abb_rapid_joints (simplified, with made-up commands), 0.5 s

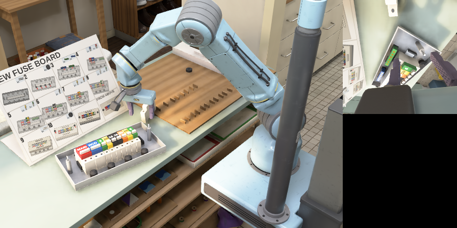R joints -57 35 -40 110 14 53 51, 478 217 107, 2 -3 -100, -88 -47 0, 60. Torso joints 531. Base. Camera -423 960 948, 56 -58 -59, -72 -69 -1
MoveAbsJ [-57.4,34.7,-40.1,110.1,14.0,52.8,50.7], v10, fine, tool0;
g_MoveTo 59.6;
Set_torso [530.7];
Set_base [0.0,0.0,0.0];

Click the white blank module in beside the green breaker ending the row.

MoveAbsJ [-49.3,32.8,-32.5,110.1,5.4,49.6,22.9], v80, fine, tool0;
Set_base [0.0,0.1,0.0];
